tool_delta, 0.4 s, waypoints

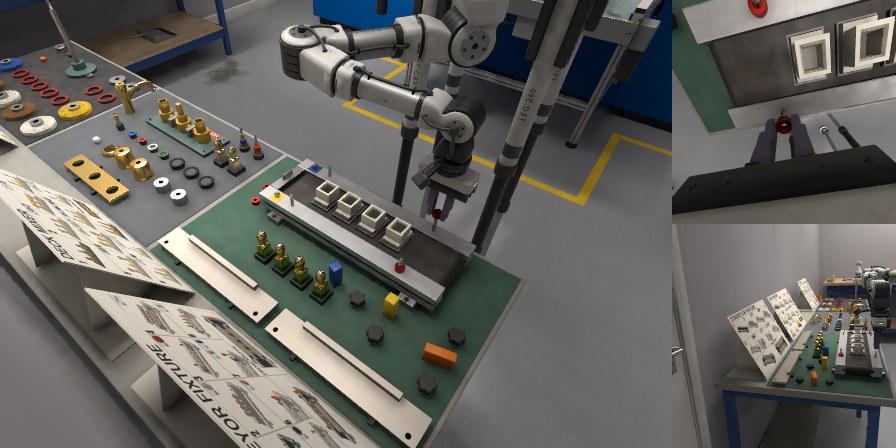R 217 597 598, 0 100 0, -79 0 61, 21. Base. Camera 715, 0 73 69, 100 0 0

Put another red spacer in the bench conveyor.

R501499505500500500479 B500500500
